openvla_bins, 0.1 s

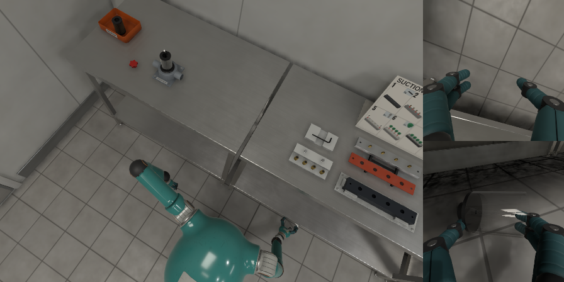R 610 625 1971, 64 -39 66, 67 70 -24, 85, tips 0 -56 146, 12 45 146, -12 46 146. L -301 312 1791, -5 39 92, -98 -20 4, 81, tips 0 50 145, 12 -49 147, -12 -48 146. Base. Camera 2088, 4 -38 -92

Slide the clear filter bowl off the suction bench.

127 128 128 128 128 128 141 128 126 128 128 130 128 128 130 129 128 128 128 128 128 128 165 128 128 128 128 128 128 128 128 128 128 128 128
